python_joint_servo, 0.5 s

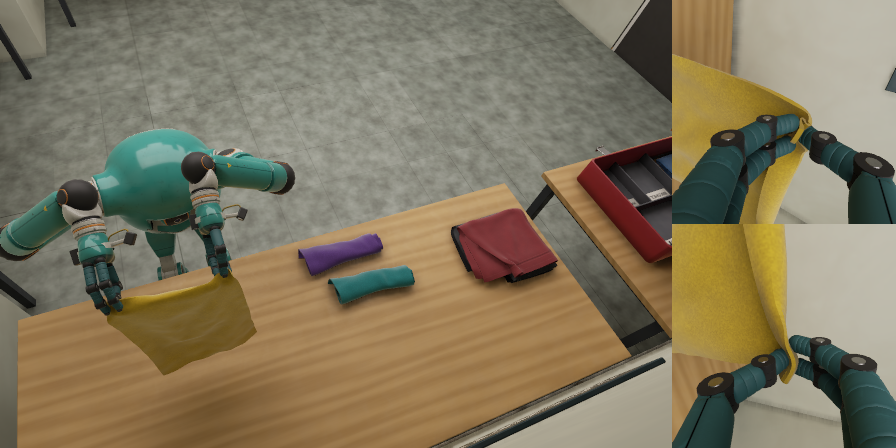R joints 156 55 -60 77 63 -91 55, 644 -110 1291, 91 6 -41, 41 -12 90, 0, tips 0 -3 142, 12 12 147, -12 14 145. L joints 155 55 -57 77 61 -93 -125, 643 108 1292, 91 -5 -41, 41 13 90, 0, tips 0 20 144, 12 5 143, -12 4 144. Torso joints 281. Base. Camera 1097 113 2130, -48 27 -83, 37 92 8
right.servo_j([2.730, 0.967, -1.041, 1.345, 1.101, -1.589, 0.969])
right.gripper.move(0.000)
right.move_thumb(0.000, -0.003, 0.142)
right.move_index(0.012, 0.012, 0.147)
right.move_middle(-0.012, 0.014, 0.145)
left.servo_j([2.709, 0.952, -0.997, 1.347, 1.070, -1.615, -2.173])
left.gripper.move(0.000)
left.move_thumb(0.000, 0.020, 0.144)
left.move_index(0.012, 0.005, 0.143)
left.move_middle(-0.012, 0.004, 0.144)
torso.move(0.281)
base.move(0.000, 0.000, 0.000)

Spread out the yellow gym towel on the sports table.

right.servo_j([2.744, 0.988, -1.018, 1.414, 1.128, -1.653, 1.008])
right.move_thumb(0.000, 0.019, 0.128)
right.move_index(0.012, -0.012, 0.135)
right.move_middle(-0.012, -0.006, 0.136)
left.servo_j([2.737, 0.982, -1.003, 1.419, 1.116, -1.660, -2.132])
left.move_thumb(0.000, -0.005, 0.132)
left.move_index(0.012, 0.019, 0.134)
left.move_middle(-0.012, 0.022, 0.133)
